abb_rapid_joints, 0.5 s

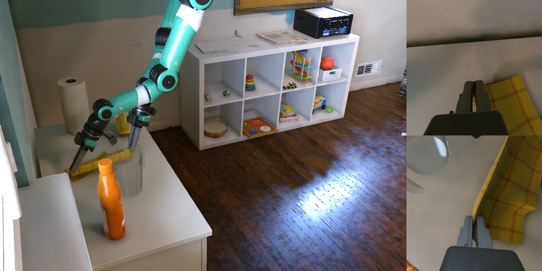R joints -64 39 28 -10 -42 22, 255 259 527, 30 33 -90, 74 -67 0, 5. L joints 22 19 61 3 -47 -5, 455 370 527, 52 17 -84, 30 -95 0, 4. Torso joints 636. Base. Camera 146 1588 1343, -11 -86 -50, -99 12 0
T_ROB_R: MoveAbsJ [-64.2,38.9,28.5,-10.5,-42.3,22.5], vmax, fine, tool0;
T_ROB_R: g_MoveTo 4.7;
T_ROB_L: MoveAbsJ [21.5,18.5,61.5,2.6,-47.0,-5.2], vmax, fine, tool0;
T_ROB_L: g_MoveTo 4.5;
Set_torso [636.2];
Set_base [0.0,0.0,0.0];

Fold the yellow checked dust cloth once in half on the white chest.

T_ROB_R: MoveAbsJ [-63.6,29.4,48.2,-10.2,-49.0,20.4], vmax, fine, tool0;
T_ROB_R: g_MoveTo 0.0;
T_ROB_L: MoveAbsJ [20.1,16.6,66.9,2.1,-48.5,-3.3], vmax, fine, tool0;
T_ROB_L: g_MoveTo 4.1;
Set_torso [637.6];
Set_base [-0.1,-0.1,0.0];
